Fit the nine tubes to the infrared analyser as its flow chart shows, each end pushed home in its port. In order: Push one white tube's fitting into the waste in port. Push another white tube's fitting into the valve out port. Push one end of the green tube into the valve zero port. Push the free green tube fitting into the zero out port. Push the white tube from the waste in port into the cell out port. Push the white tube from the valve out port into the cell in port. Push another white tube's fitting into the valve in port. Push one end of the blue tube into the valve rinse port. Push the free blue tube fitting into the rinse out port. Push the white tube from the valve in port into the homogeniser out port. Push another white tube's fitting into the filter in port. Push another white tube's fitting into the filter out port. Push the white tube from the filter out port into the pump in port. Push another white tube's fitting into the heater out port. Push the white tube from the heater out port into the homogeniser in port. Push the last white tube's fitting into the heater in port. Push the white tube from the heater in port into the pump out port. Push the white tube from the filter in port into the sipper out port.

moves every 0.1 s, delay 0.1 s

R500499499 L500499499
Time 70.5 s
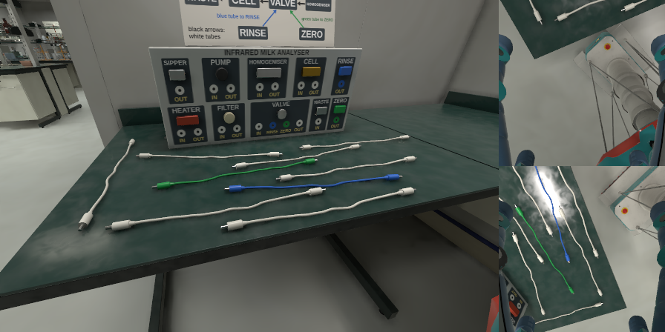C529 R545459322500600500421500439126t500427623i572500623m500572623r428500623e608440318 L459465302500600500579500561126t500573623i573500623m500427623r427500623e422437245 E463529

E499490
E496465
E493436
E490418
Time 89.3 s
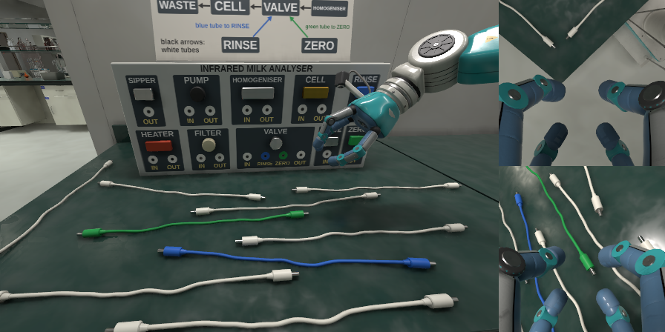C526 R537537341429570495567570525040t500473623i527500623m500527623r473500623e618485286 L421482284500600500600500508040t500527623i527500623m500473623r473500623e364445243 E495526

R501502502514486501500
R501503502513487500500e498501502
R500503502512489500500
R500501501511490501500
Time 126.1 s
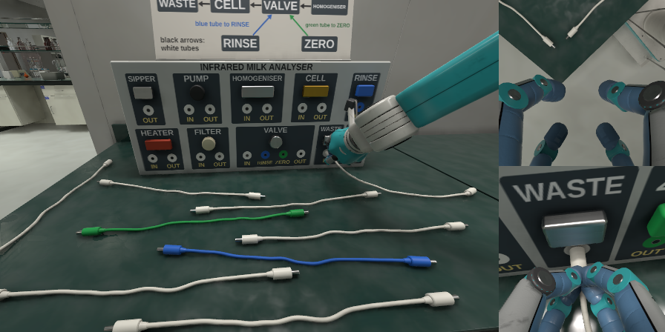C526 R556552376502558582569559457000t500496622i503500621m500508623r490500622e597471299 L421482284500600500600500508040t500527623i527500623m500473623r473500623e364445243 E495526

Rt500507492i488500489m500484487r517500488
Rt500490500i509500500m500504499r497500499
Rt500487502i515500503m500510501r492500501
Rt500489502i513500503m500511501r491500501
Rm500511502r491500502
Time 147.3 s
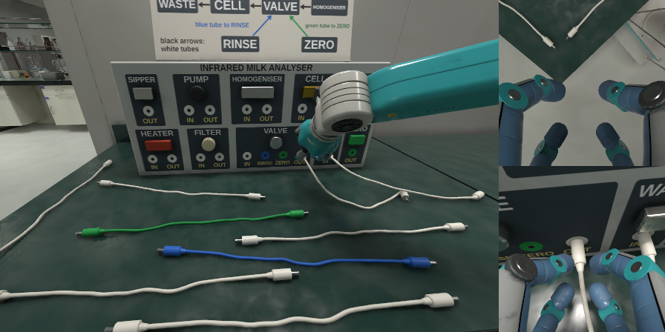C526 R537546369504564577569554451022t500482623i518500623m500518623r482500623e597491296 L421482284500600500600500508040t500527623i527500623m500473623r473500623e364445243 E495526

R485488473498514501500
R486490473498516501500
R488492475498516500500
R489494477498516500500e475497506
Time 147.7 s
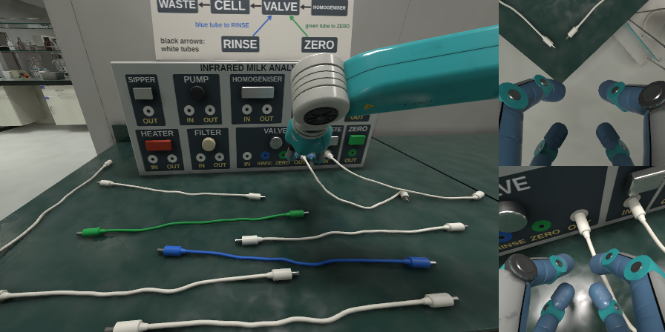C526 R532542358519566573556553437022t500482623i518500623m500518623r482500623e590492298 L421482284500600500600500508040t500527623i527500623m500473623r473500623e364445243 E495526

R490497480499516500500e474492507
R491498483499516500500e474492506
R492499484499516501500e474493504
R493498484500516501500e475493503
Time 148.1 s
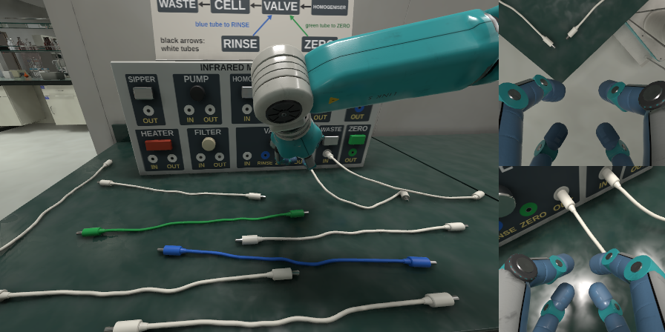C526 R528541350536568565539552424022t500482623i518500623m500518623r482500623e579490301 L421482284500600500600500508040t500527623i527500623m500473623r473500623e364445243 E495526

R493500483500516500500e476495502
R493501483499516500500e476496501
R492501484499516501500e476495500
R493501486499516501500e477496500
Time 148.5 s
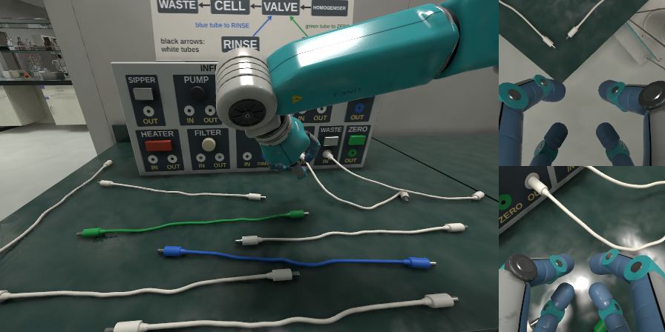C526 R525543341551568552516552416022t500482623i518500623m500518623r482500623e566487302 L421483284500600500600500508040t500527623i527500623m500473623r473500623e364445242 E495526

R494503487499516501500e478497499
R494504488500516501500e478498498
R495505489500516500500e479499497
R495507490499516500500e480500496
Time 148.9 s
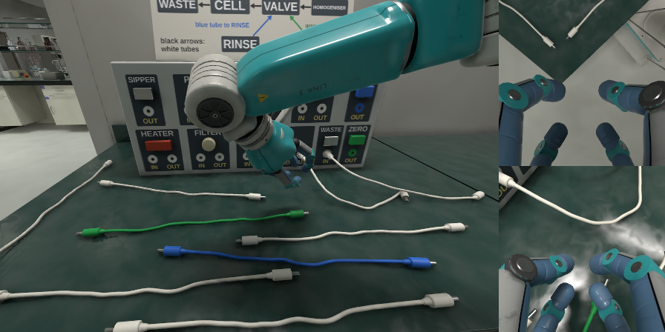C526 R522545336561569540497552414022t500482623i518500623m500518623r482500623e559486301 L421482284500600500600500508040t500527623i527500623m500473623r473500623e364445243 E495526

R496508492499516501500e481500496
R497509493500516501500e482501495
R497511494500515501500e482503494
R498511496499514501500e483503494
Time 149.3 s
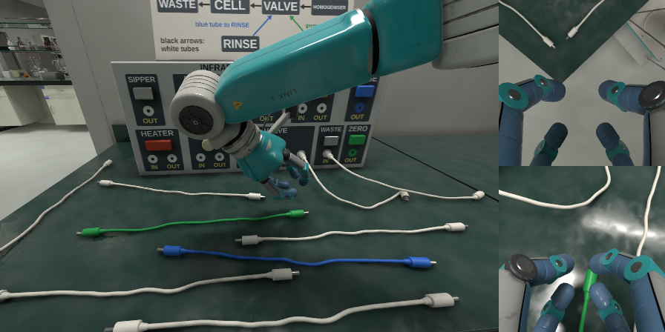C526 R521549333568570523476551417022t500482623i518500623m500518623r482500623e550486300 L421482284500600500600500508040t500527623i527500623m500473623r473500623e364445243 E495526

R499510497499512501500
R500507499500509500500e488502496
R500505499500506500500
R500501499500503500500
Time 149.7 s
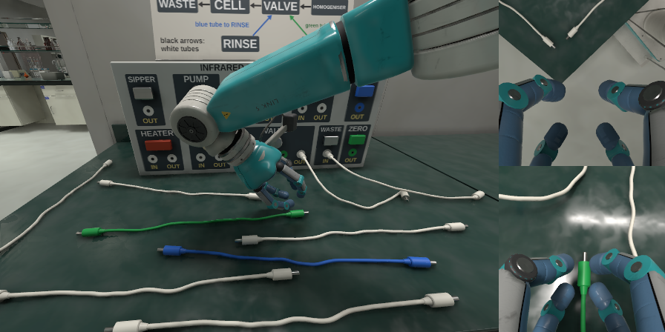C526 R521554332570570511462550422022t500482623i518500623m500518623r482500623e543487297 L421482284500600500600500508040t500527623i527500623m500473623r473500623e364444243 E495526

hold
hold
hold
R500499500
R500501500
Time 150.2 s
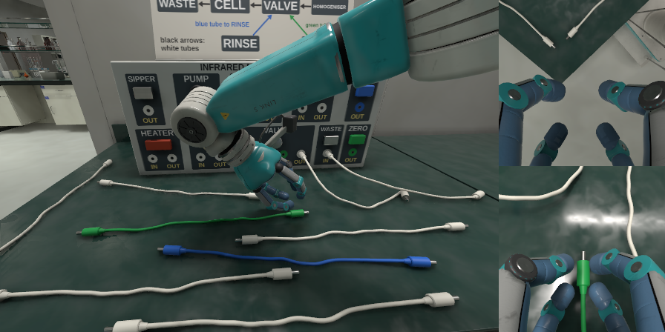C526 R521554331570570510461550423022t500482623i518500623m500518623r482500623e543488297 L421482284500600500600500508040t500527623i527500623m500473623r473500623e364444243 E495526

R499503499
R499503499
R500504499501501501500
R500504499
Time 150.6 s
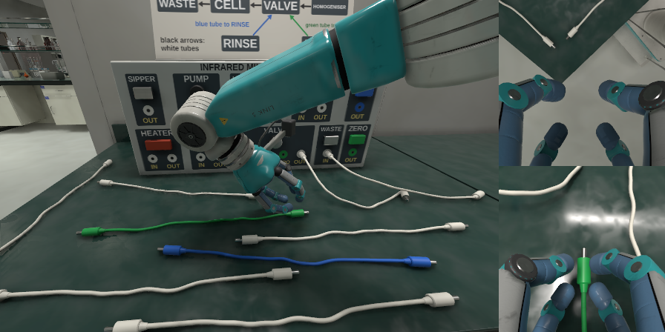C526 R520556332570570510461550423022t500482623i518500623m500518623r482500623e542489296 L421482284500600500600500508040t500527623i527500623m500473623r473500623e364445243 E495526

R500504499
R500503499
R500503499
R500504499
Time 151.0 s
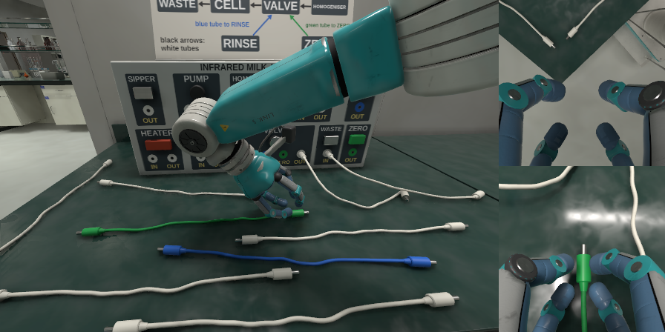C526 R520559331570571510460550423022t500482623i518500623m500518623r482500623e541490296 L421482284500600500600500508040t500527623i527500623m500473623r473500623e364445243 E495526

R500504499
R500504499
R500503499
R500502499
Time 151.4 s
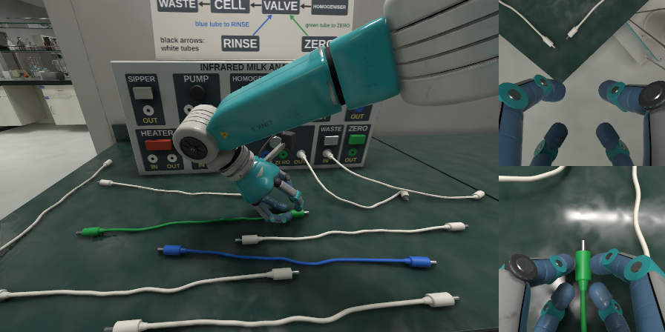C526 R520561331570571510460550423022t500482623i518500623m500518623r482500623e540493295 L421482284500600500600500508040t500527623i527500623m500473623r473500623e364445243 E495526

R500501499
R500501499
R500502500
R500503500
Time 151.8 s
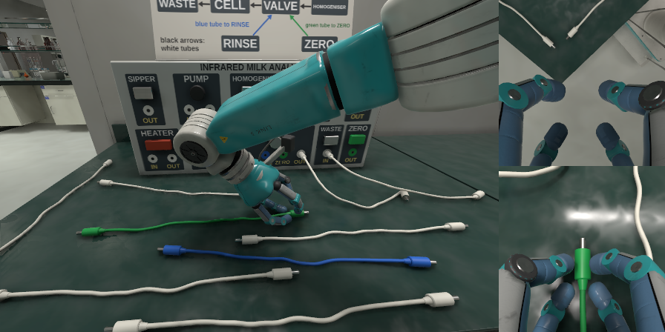C526 R520562331570571510460550423021t500482623i518500623m500517623r483500623e540493294 L421482284500600500600500508040t500527623i527500623m500473623r473500623e364445243 E495526

R500498499
Rm500503501
Rm500503501r498500501
hold
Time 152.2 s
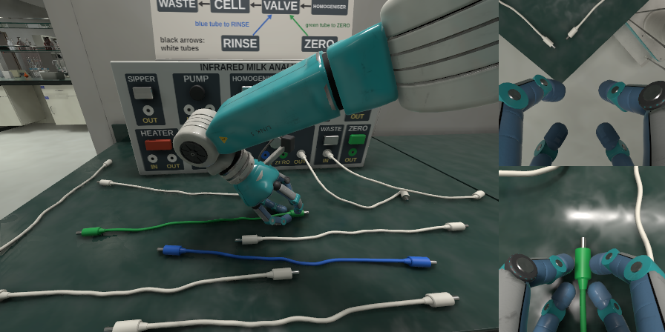C526 R520562331570571510460550423021t500482623i518500623m500517623r483500623e540493294 L421482284500600500600500508040t500527623i527500623m500473623r473500623e364445243 E495526

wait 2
Rt500505500i495500500m500496500r504500500
hold
Rt500505500i495500500m500495500r505500500
Rt500505500i495500500m500495500r505500500
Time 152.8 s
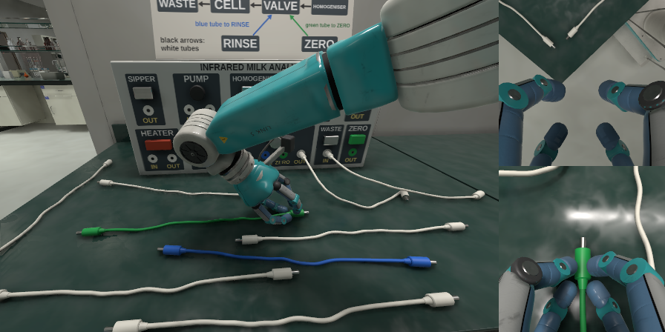C526 R520562331570571510460550423013t500487623i513500623m500514623r486500623e540493294 L421482284500600500600500508040t500527623i527500623m500473623r473500623e364445243 E495526

Rt500505500i495500500m500495500r505500500
Rt500505500i495500500m500499500r501500500
Rt500505500i494500500
Rt500505500i494500500m500500499r500500499
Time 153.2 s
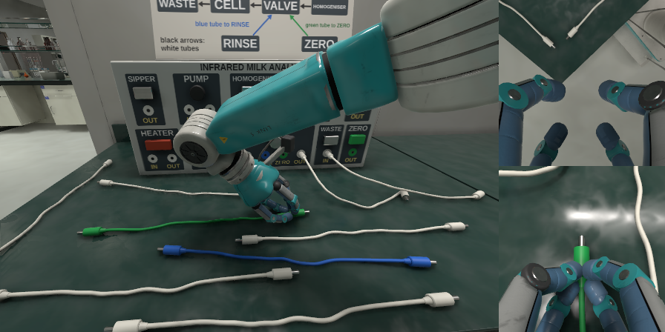C526 R520562331570571510460550423007t500492624i509500624m500512624r488500624e540493294 L421482284500600500600500508040t500527623i527500623m500473623r473500623e364444243 E495526

R500499500t500503499i493500500
R500500500i492500501m500498499r502500499
Rt500508495i488500492m500489495r510500495
Ri488500491
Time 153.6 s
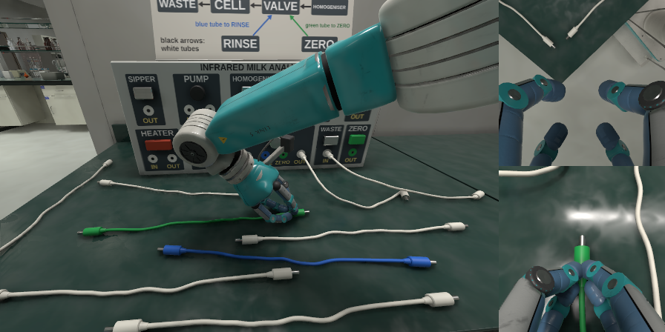C526 R520562331570571510460550423003t500493624i506500627m500510623r489500622e539493294 L421482284500600500600500508040t500527623i527500623m500473623r473500623e364445243 E495526

hold
Rt500508496i488500492m500491496r509500496
R501500499t500509496i486500491m500490495r510500495
Rt500509495i485500491m500489494r512500494
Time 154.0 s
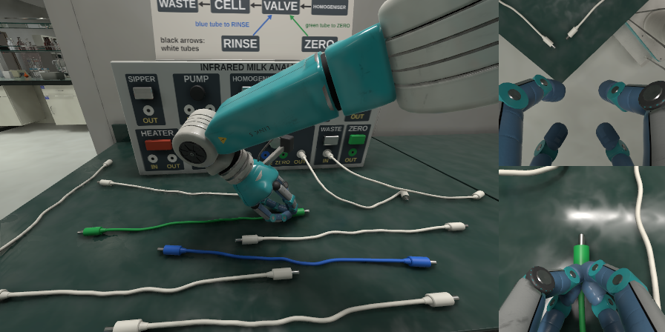C526 R520562331570571510460550423001t500495623i507500625m500509623r490500622e539493294 L421482284500600500600500508040t500527623i527500623m500473623r473500623e364445243 E495526

Rt500510494i484500490m500487493r513500493
Rt500511493i482500488m500486492r514500492
Rt500511493i481500487m500485491r515500491
Rt500512492i480500486m500484490r516500490
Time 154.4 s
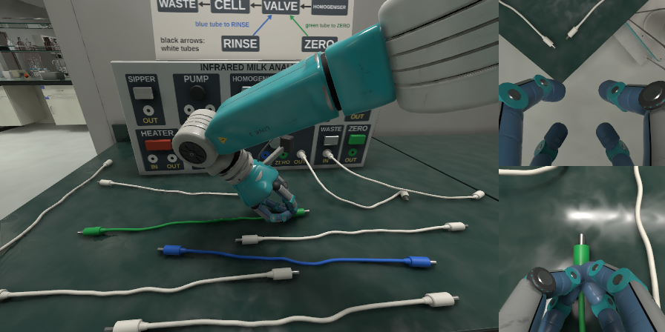C526 R520562331570571510460550423000t500496623i507500624m500509623r490500622e539493294 L421482284500600500600500508040t500527623i527500623m500473623r473500623e364445243 E495526

Rt500513492i479500485m500483489r518500489
Ri478500484m500482488r519500488
Rt500514491i477500483m500480487r520500487
R500497500t500515490i476500482m500479486r521500486
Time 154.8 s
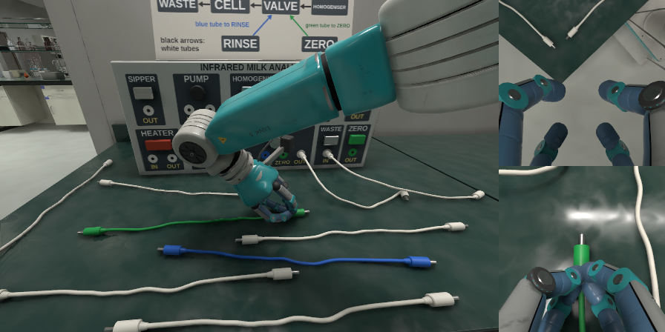C526 R520562331570571510460550423000t500496622i506500624m500509622r490500622e539493294 L421482284500600500600500508040t500527623i527500623m500473623r473500623e364445243 E495526

R500494500t500516490i475500481m500478485r522500485
R501489500500499500500t500516489i474500480m500477484r523500484
R501484500500498500500t500517488i473500479m500476483r524500483
R501481501500497499500i472500478m500475482r525500482
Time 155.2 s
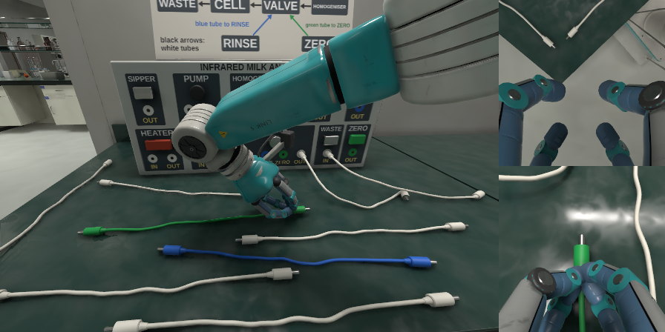C526 R520559332570571511461550423000t500497622i506500624m500509622r490500622e541491295 L421482284500600500600500508040t500527623i527500623m500473623r473500623e364445243 E495526

R502480504500494498500t500518487i471500476m500474480r526500481e504482506
R503481507500493498500i470500475m500473479r527500480
R503484508500493498500t500519486i469500474m500472478r528500479
R503487508500494499500t500520485i468500473m500471477r529500478
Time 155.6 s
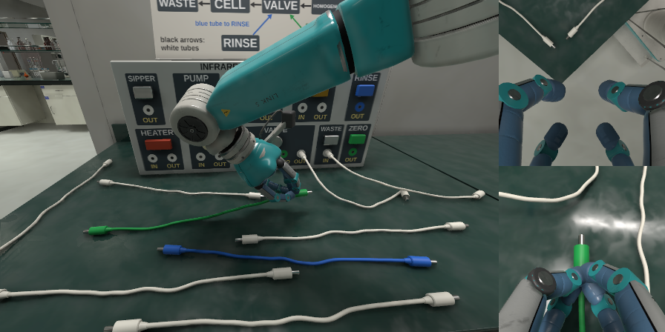C526 R521552334570569517469551420000t500497622i506500624m500509622r491500622e543485297 L421482284500600500600500508040t500527623i527500623m500473623r473500623e364444243 E495526

R502490507500495499500i467500472m500471476r529500477
R501493505t500520484i467500471
Rt500520485 L500499499
hold
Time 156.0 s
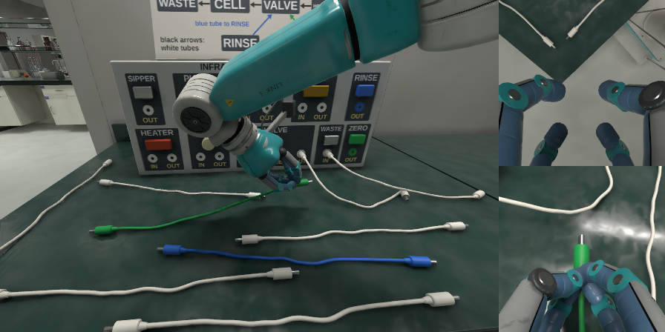C526 R521549337570568521474551418000t500498621i506500624m500509622r491500622e544482298 L421482284500600500600500508040t500527623i527500623m500473623r473500623e364444243 E495526

hold
R500497500500496500500
R499495502501492500500r529500476
R499494504501489500500
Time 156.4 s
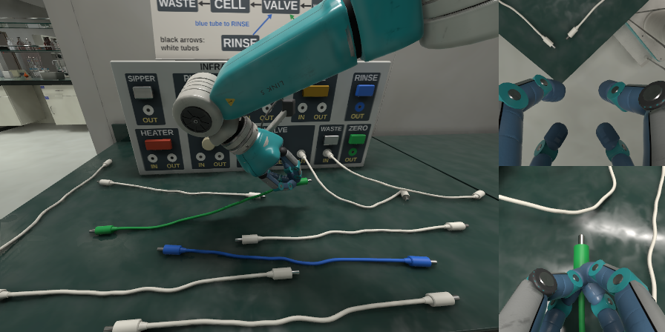C526 R521548338569568524478551417000t500498621i506500624m500509622r491500622e544481298 L421482284500600500600500508040t500527623i527500623m500473623r473500623e364444243 E495526

R500494505500486499500
R501494506501485499500
R500495507501485500500
R500496508500484500500
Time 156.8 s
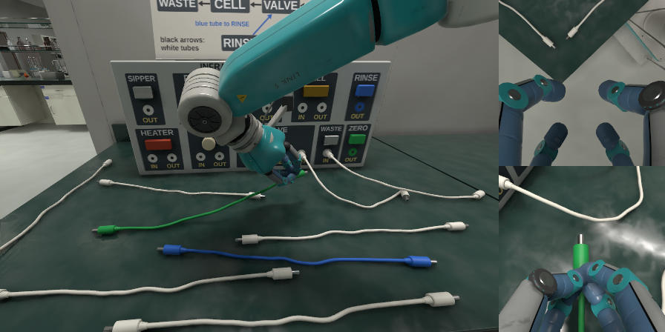C526 R521547341563567538496553415000t500498621i506500624m500509622r491500622e548477300 L421482284500600500600500508040t500527623i527500623m500473623r473500623e364444243 E495526

R501496508500484499500
R502496508501484499500e510487503
R502496509501485500500
R502497509501485500500m500471476
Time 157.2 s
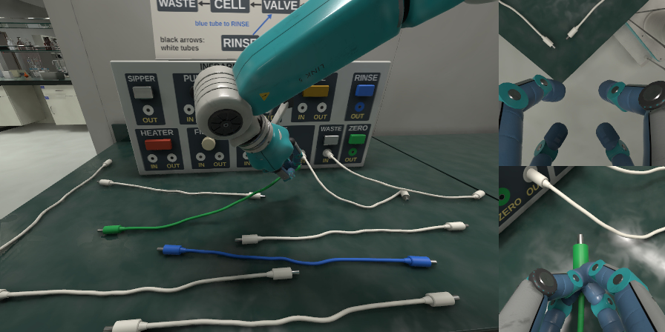C526 R521546345553566553517553417000t500498621i506500624m500509622r491500622e552473302 L421482284500600500600500508040t500527623i527500623m500473623r473500623e364444243 E495526

R502498510501484499500
R502498509501484499500
R503498509501485500500
R503498509501485500500
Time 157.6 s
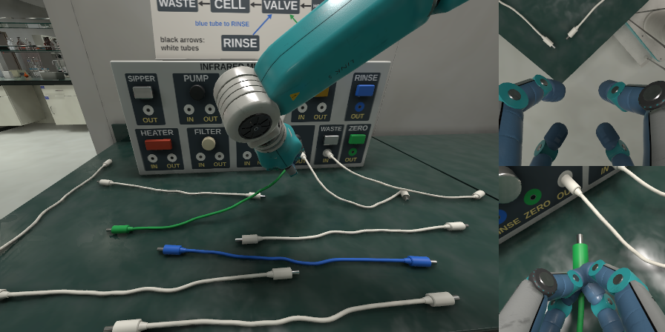C526 R522545350539565565536554424000t500498621i506500624m500509622r491500622e558469303 L421482284500600500600500508040t500527623i527500623m500473623r473500623e364444243 E495526

R503498510501484499500
R503498511501484499500
R504500511500485500500
R505504510500485500500
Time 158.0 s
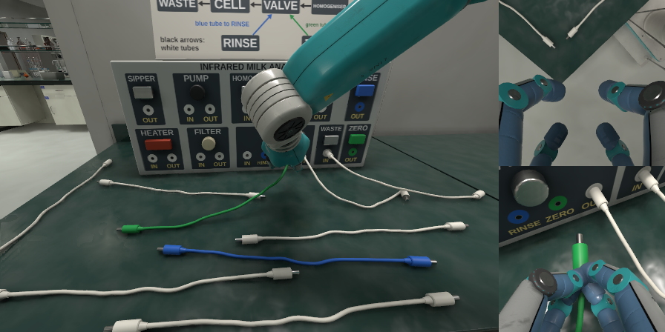C526 R523546356521564574555554437000t500498621i506500624m500508622r491500622e566466303 L421482284500600500600500508040t500527623i527500623m500473623r473500623e364444243 E495526

R506507510501484500500
R507508512501484500500
R507508513501485500500
R505507514501487500500e511502500
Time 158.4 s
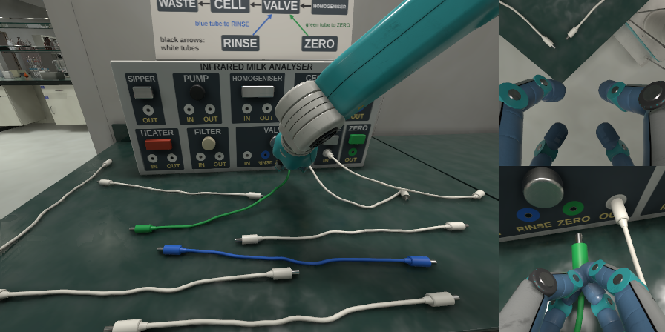C526 R525549361506563577568554450000t500498621i506500624m500508622r491500622e572466304 L421482284500600500600500508040t500527623i527500623m500473623r473500623e364444243 E495526

R502504514501489500500 Le500499500
R500501513500492500500
R500499511500496501500
R500502505500498501500
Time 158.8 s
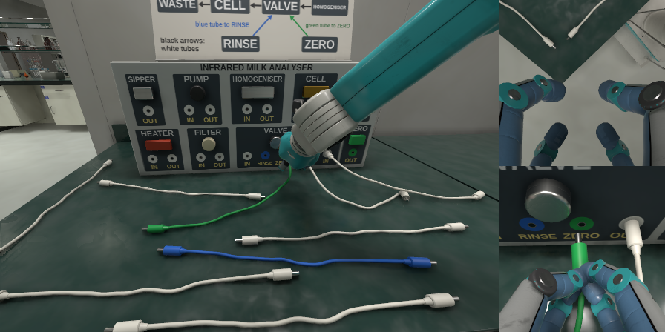C526 R526552367494563578574555461000t500498621i506500624m500508622r491500622e575467303 L421482284500600500600500508040t500527623i527500623m500473623r473500623e364444243 E495526

hold
hold
hold
hold
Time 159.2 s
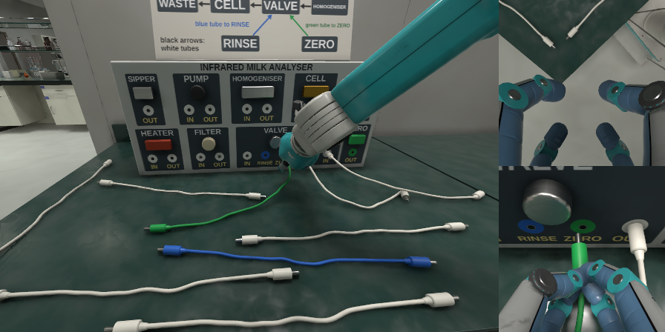C526 R525552368493563578574555462000t500498621i506500624m500508622r491500622e576468303 L421482284500600500600500508040t500527623i527500623m500473623r473500623e364445243 E495526

hold
hold
R500498500499501499500
R500498501499503499500
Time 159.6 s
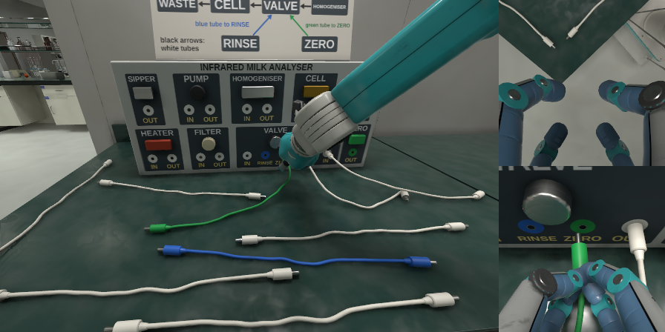C526 R525552368493563577574555462000t500498621i506500624m500508622r491500622e576468303 L421482284500600500600500508040t500527623i527500623m500473623r473500623e364444243 E495526

R499498502499504500500
R499498501498503500500
R500497501498503500500
R500497501499503500500
